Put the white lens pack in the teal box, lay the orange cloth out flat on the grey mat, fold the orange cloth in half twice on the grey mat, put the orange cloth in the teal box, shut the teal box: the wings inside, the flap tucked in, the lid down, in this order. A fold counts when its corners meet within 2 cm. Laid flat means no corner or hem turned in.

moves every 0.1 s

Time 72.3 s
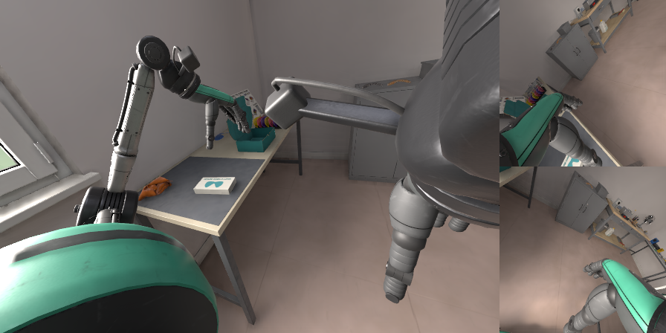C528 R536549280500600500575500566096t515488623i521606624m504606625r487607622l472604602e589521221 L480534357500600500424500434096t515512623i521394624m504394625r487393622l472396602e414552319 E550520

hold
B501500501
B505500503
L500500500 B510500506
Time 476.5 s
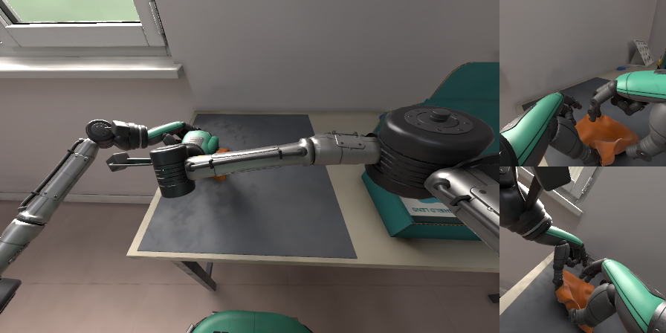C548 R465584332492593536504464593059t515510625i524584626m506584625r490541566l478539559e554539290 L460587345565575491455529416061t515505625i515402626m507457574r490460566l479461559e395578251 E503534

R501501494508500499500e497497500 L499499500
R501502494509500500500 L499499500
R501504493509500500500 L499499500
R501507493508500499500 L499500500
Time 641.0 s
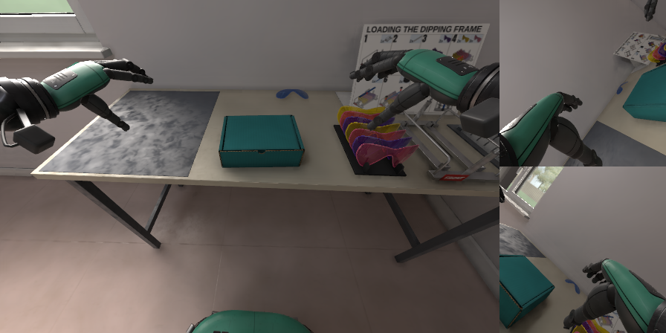C548 R557542331477579557471439574094t517493625i521604625m504602626r488597623l472595607e629529220 L435547340523575562452564440096t515512623i521394624m504394625r487393622l472395602e372526222 E503534

Rr500510498l499510495
Rr500507499l499506497
Rl499504498
hold
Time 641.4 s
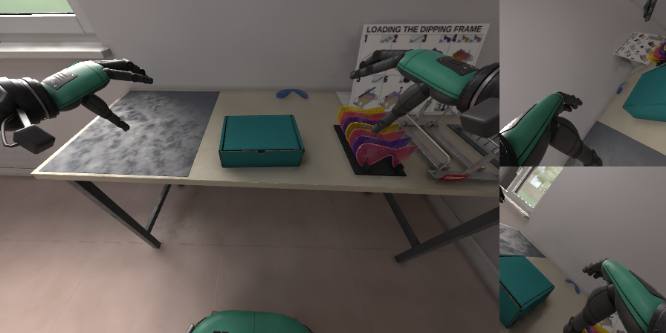C548 R557542331477579557471439574096t515488623i521604625m504607626r488607621l472604602e629529220 L435547340523575562452564440096t515512623i521394624m504394625r487393622l472395602e372526222 E503534

hold
hold
hold
hold
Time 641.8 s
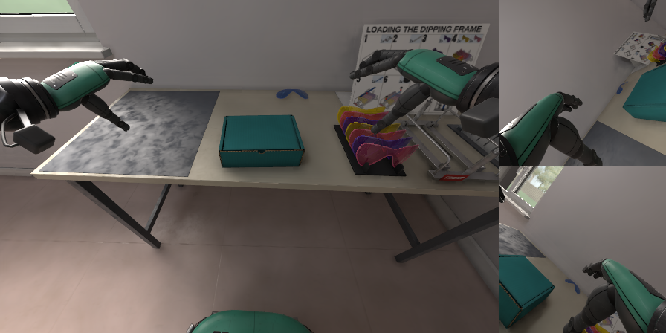C548 R557542331477579557471439574096t515487623i521604625m504607626r488607621l472604602e629529220 L435547340523575562452564440096t515512623i521394624m504394625r487393622l472395602e372526222 E503534

hold
hold
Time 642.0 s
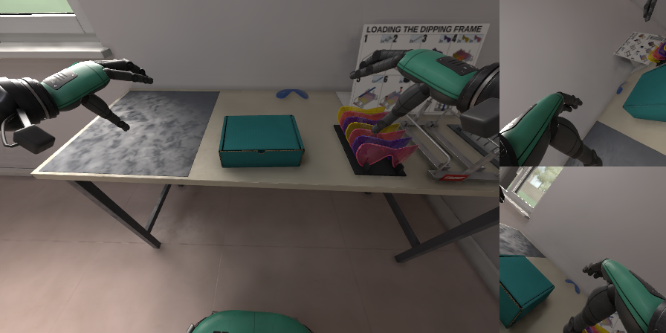C548 R557542331477579557471439574096t515487623i521604625m504607626r488607621l472604602e629529220 L435547340523575562452564440096t515512623i521394624m504394625r487393622l472395602e372526222 E503534

hold
hold
hold
hold
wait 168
done
